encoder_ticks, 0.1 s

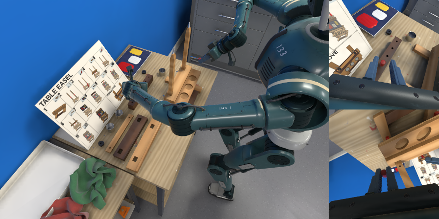R joints 79 47 -103 140 31 -86 -70, 389 -141 182, 62 2 -79, 14 98 14, 13. L joints 74 23 -100 51 135 -40 -68, 640 78 102, 27 -67 -69, -93 -37 0, 28. Torso joints 423. Base. Camera 248 690 921, 21 -53 -82, -92 -39 1
2952,2581,875,3644,2403,1065,1255,13,2894,2314,914,2625,3581,1597,1269,28,423,0,0,2048

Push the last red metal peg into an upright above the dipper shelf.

2935,2485,831,3637,2327,990,1249,0,2873,2299,925,2598,3579,1598,1252,28,423,0,0,2048
